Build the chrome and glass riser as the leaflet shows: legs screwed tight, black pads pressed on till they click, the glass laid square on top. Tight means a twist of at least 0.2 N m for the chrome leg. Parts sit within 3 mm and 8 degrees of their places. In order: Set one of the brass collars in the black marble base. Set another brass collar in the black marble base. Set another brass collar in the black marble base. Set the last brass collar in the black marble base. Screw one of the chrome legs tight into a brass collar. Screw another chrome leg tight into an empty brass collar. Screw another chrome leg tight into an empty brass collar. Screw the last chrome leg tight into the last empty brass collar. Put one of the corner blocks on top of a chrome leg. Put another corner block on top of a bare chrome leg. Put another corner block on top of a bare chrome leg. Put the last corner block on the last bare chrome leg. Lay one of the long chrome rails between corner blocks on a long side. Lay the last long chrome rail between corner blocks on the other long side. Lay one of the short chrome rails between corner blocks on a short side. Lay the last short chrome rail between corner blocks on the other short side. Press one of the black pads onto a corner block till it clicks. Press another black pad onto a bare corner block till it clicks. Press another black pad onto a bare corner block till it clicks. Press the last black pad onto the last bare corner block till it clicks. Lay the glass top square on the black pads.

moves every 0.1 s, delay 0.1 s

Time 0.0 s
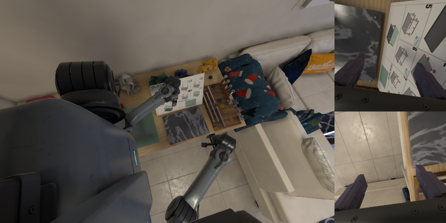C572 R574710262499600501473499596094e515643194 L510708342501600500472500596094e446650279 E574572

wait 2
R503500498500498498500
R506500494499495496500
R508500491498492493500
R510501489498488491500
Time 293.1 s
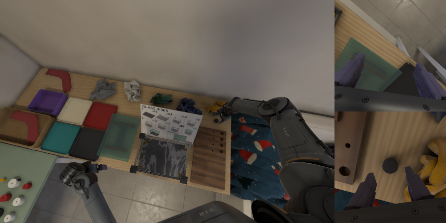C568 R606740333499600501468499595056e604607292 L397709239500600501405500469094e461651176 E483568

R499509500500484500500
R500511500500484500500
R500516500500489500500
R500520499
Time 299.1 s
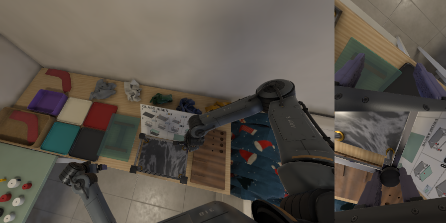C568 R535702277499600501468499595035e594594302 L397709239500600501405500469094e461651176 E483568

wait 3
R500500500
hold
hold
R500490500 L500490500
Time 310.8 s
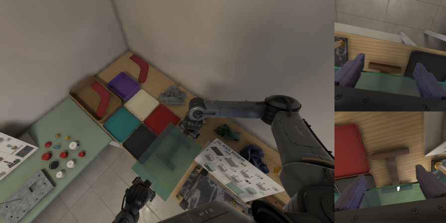C568 R533692293502600500578498437093e603605294 L473695221500600501422500562094e414635156 E483568

B498499493
L504496505 B497499491
B496498489
B495498487
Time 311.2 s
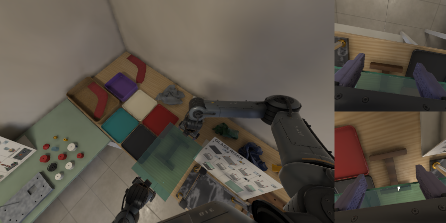C568 R533692293502600500578498437093e602605294 L473694221500600501422500562094e414635156 E483568

B495498485
B495498484
B495498484
B495498484
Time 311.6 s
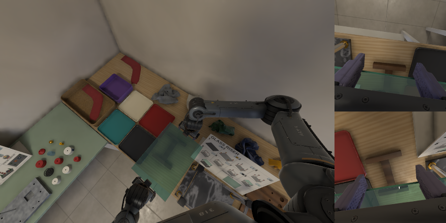C568 R533692293502600500578498437093e603605293 L473694221500600500422500562094e414635156 E483568

B494498483
B494498483
B495498485
B496499486
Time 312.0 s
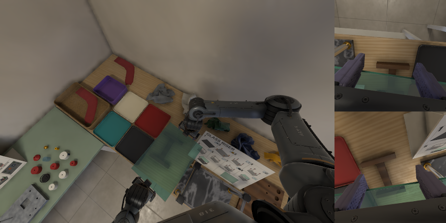C568 R533692293502600500578498437093e603605293 L473694221500600500422500562094e414635156 E483568

B496499487
B496499489
B497498492
B498499494
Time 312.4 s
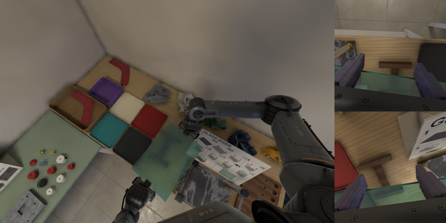C568 R533692293502600500578498437093e603605293 L473694221500600500422500562094e414635156 E483568

B499499496
hold
B499500498
B498500496
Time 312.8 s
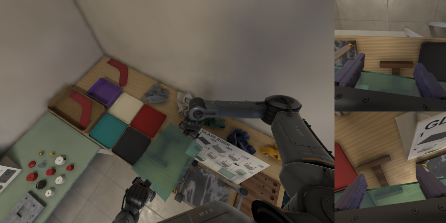C568 R533692293502600500578498437093e603605293 L473694221500600500422500562094e414635156 E483568

B498499494
B497499492
B497499489
B496499487
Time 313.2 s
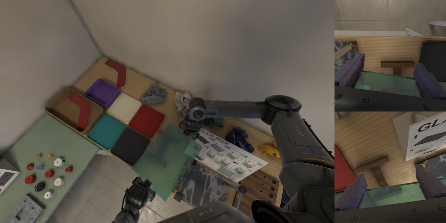C568 R533692293502600500578498437093e602605294 L473694221500600500422500562094e414635155 E483568

B495498486
B495498485
B495498484
B494498483
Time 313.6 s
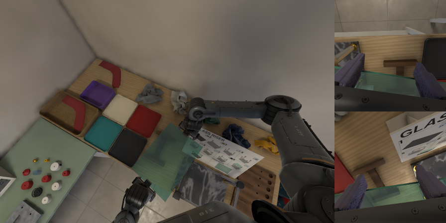C568 R533692293502600500578498437093e602605294 L473694221500600500422500562094e414635155 E483568

B494498483
B495498484
B495498485
B495498486
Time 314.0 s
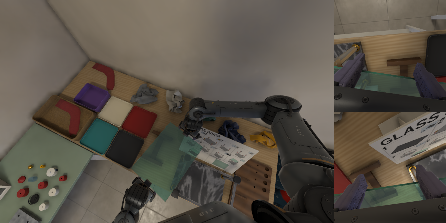C568 R533692293502600500578498437093e602605294 L473694221500600500422500562094e414635155 E483568

B496498488
B497499490
B497499492
B498499494
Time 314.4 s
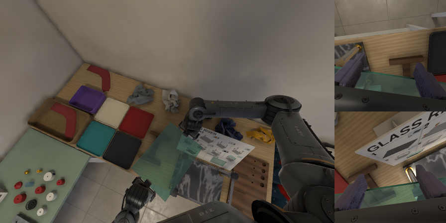C568 R533692293502600500578498437093e602605294 L473694221500600500422500562094e414635156 E483568

hold
B500500499
B499500498
B498500495
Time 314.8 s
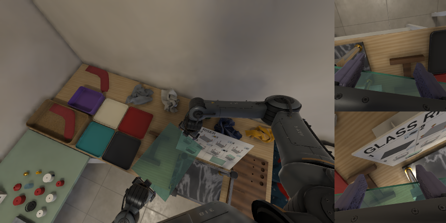C568 R533692293502600500578499437093e603605293 L473694221500600500422500562094e414635156 E483568

B497499493
B497499490
B496498488
B495498486
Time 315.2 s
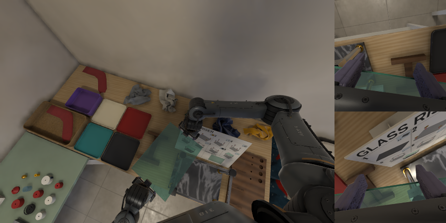C568 R533692293502600500578499437093e603605293 L473694221500600500422500562094e414635156 E483568

B495498485
B495498485
B495498484
B494498483
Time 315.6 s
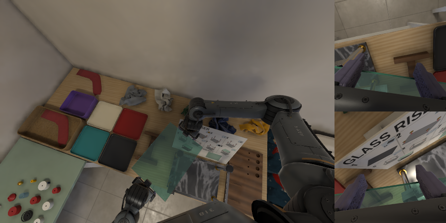C568 R533692293502600500578499437093e603605293 L473694221500600500422500562094e414635156 E483568

B494498484
B495498485
B496498485
B496499487
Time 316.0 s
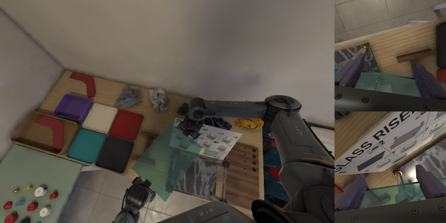C568 R533692293502600500578498437093e602605294 L473694221500600500422500562094e414635155 E483568

B496499489
B497499491
B498499493
B498499496
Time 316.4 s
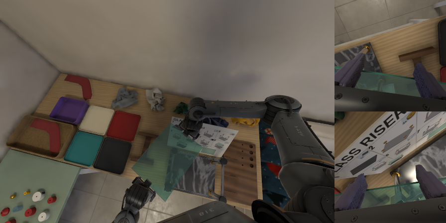C568 R533692293502600500578498437093e602605294 L473694221500600500422500562094e414635156 E483568

hold
B500500498
B499500496
B498499494
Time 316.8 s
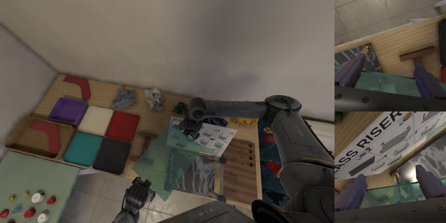C568 R533692293502600500578499437093e603605294 L473694221500600500422500562094e414635155 E483568

B497499492
B496499489
B496498487
B495498486
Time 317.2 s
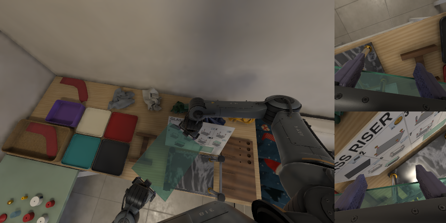C568 R533692293502600500578499437093e603605293 L473694221500600500422500562094e414635156 E483568

B495498485
B495498484
B494498483
B494498483
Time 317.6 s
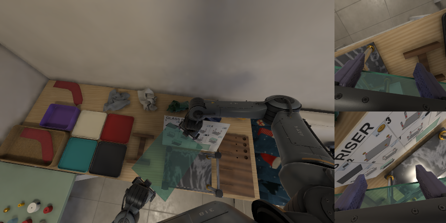C568 R533692293502600500578499437093e603605293 L473694221500600500422500562094e414635156 E483568

B495498484
B495498485
B495498486
B496499487
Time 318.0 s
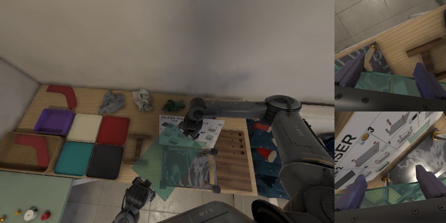C568 R533692293502600500578499437093e602605294 L473694221500600500422500562094e414635155 E483568

B497499489
B497499491
B498499494
B498499496
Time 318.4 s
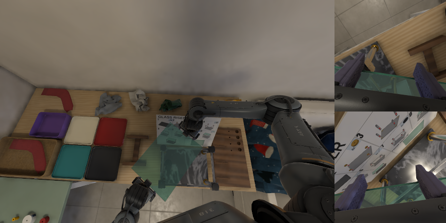C568 R533692293502600500578499437093e603605293 L473694221500600500422500562094e414635156 E483568

hold
B500500498
B499500497
B498499494
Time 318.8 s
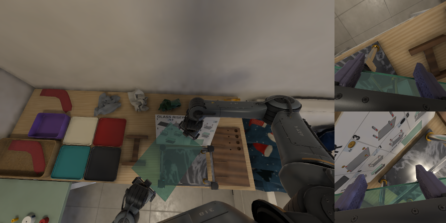C568 R533692293502600500578499437093e603605294 L473694221500600500422500562094e414635156 E483568

R495497495498500502500 B497499491
B496499489
B495498487
R495498495 B495498485
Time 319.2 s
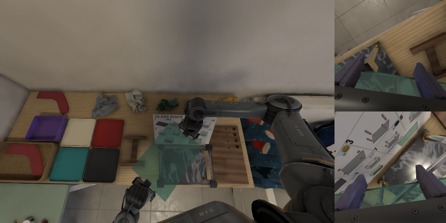C568 R533692293501600500578499437094e602605294 L473694221500600500422500562094e414635155 E483568

B495498484
B495498484
B495498484
B494498484
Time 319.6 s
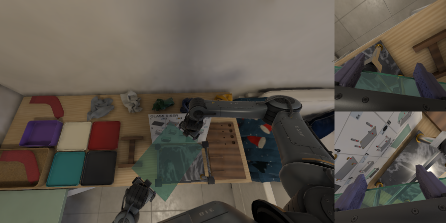C568 R533692293501600500578499437094e602605294 L473694221500600500422500563094e414635155 E483568

B494498484
B495498485
B496498486
B496499488
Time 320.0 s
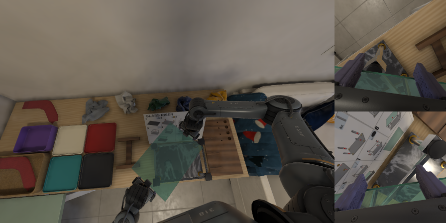C568 R533692293501600499578499437094e602605294 L473694221500600500422500563094e414635155 E483568

B497499490
B497499492
B498499495
hold
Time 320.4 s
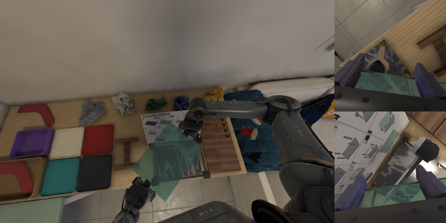C568 R533692293501600500578499437094e603605293 L473694221500600500422500563094e414635156 E483568

B500500499
B499500497
B498499495
B497499492
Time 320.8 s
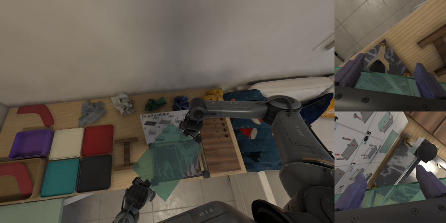C568 R533692293501600500578499437094e603605293 L473694221500600500422500563094e414635155 E483568

B497499490
B496499488
B495498486
B495498485
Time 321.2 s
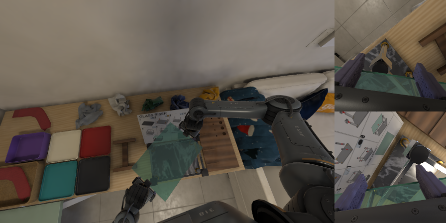C568 R533692293501600500578499437094e603605293 L473694221500600500422500563094e415635156 E483568

B495498484
B495498483
B494498483
B494498484
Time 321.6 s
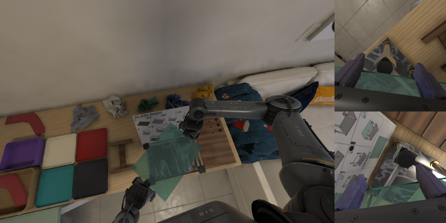C568 R533692293501600500578499437094e603605293 L473694221500600500422500563094e414635156 E483568

B495498485
B496498486
B496498487
B496499489
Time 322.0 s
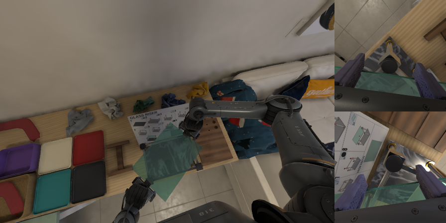C568 R533692293501600500578499437094e603605294 L473694221500600500422500563094e415635155 E483568

B497499492
B498499494
B499499496
hold
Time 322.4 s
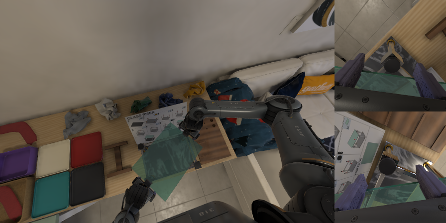C568 R533692293501600500578499437094e603605293 L473694221500600500422500563094e414635155 E483568

B499500498
B498500496
B498499493
B497499491
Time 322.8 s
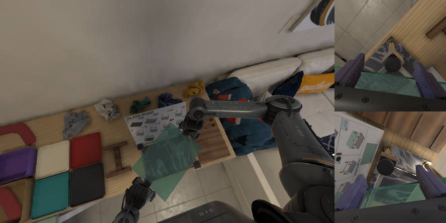C568 R533692293501600499578499437094e603605293 L473694221500600500422500563094e415635156 E483568

B496499489
B496498487
B495498486
B495498485
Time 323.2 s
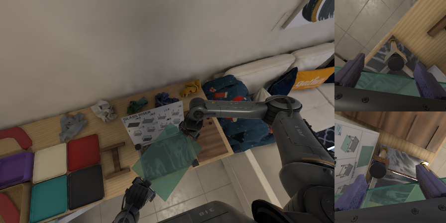C568 R533692293501600500578499437094e603605293 L473694221500600500422500563094e415635155 E483568

B495498484
B494498483
B494498483
B495498484
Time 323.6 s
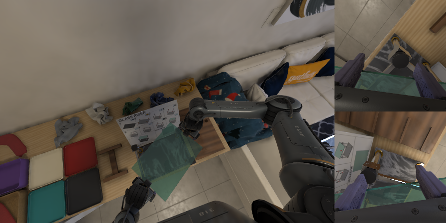C568 R533692293501600500578499437094e602605294 L473694221500600500422500563094e415635155 E483568

B495498485
B495498486
B496499488
B497499490
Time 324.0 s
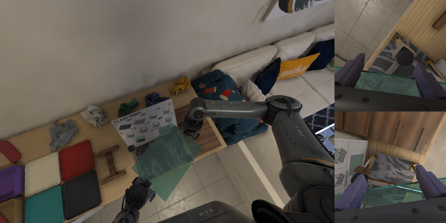C568 R533692293501600500578499437094e603605293 L473694221500600500422500563094e414635156 E483568

B497499492
B498499494
hold
B500500498
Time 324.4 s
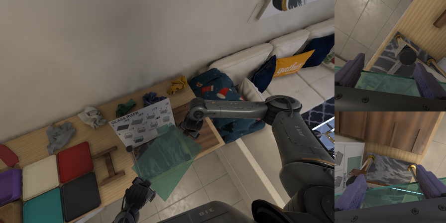C568 R533692293501600500578499437094e603605293 L473694221500600500422500563094e415635155 E483568

B499500497
B497499493
B496498490
B496498487
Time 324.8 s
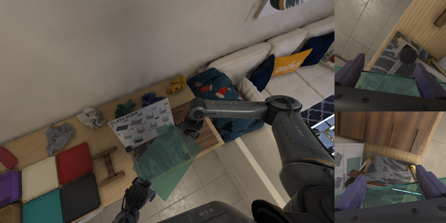C568 R533692293501600500578499437094e603605294 L473694221500600500422500563094e415635155 E483568

B495498485
B495498484
B495499485
B496499487
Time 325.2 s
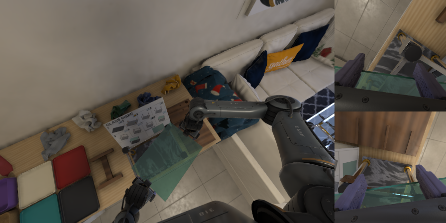C568 R533692293501600500578499437094e603605293 L473694221500600500422500563094e415635155 E483568

B496499490
B497499493
hold
hold
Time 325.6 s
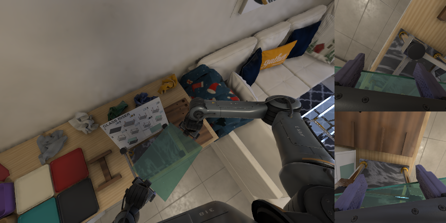C568 R533692293501600500578499437094e603605293 L473694221500600500422500563094e415635155 E483568

hold
hold
hold
R493497495 L501496507502501499500
R489498493498502502500 L494496513502503499500
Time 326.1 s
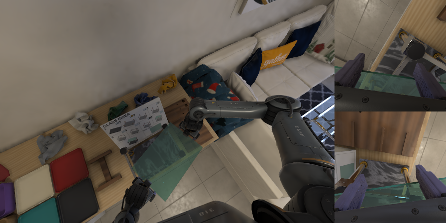C568 R533692293501600500578499437094e603605293 L473694221500600500422500563094e415635155 E483568

R485498491498505502500 L486497519503506499500
R480498490498508502500 L477497525503508498500
R476499489498510502500 L470497529503510498500
R473499488498511503500 L464497532503512499500
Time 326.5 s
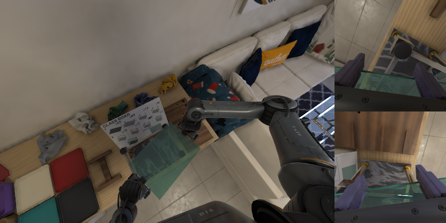C568 R530693292503600500571498430094e598607294 L463695227500600499429501570094e426637148 E483568

R472499488498512503500 L461498532503513499500
R473498489498511503500 L463498530503512499500
R476500490498509504500 L470500526503510499500
R481504492498507503500 L479503520503507499500
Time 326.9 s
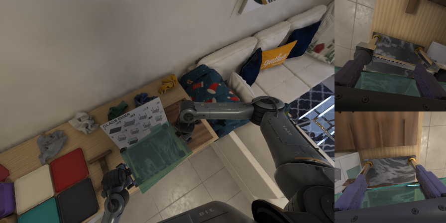C568 R523694290502600500557498418093e592610295 L445696238500600500442500582094e443642150 E483568

R485507494498504503500 L489507513502504499500
R488508495 L498508508502502499500
R490506496 L504506506
hold
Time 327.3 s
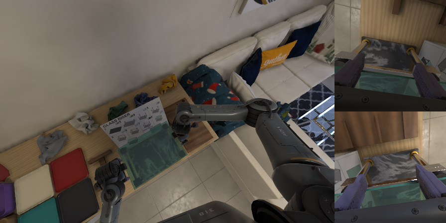C568 R520698289501600499552498415094e590612294 L439700241501600501447499585094e449644152 E483568

L506498505
hold
R491497495
R490498494 L506497505
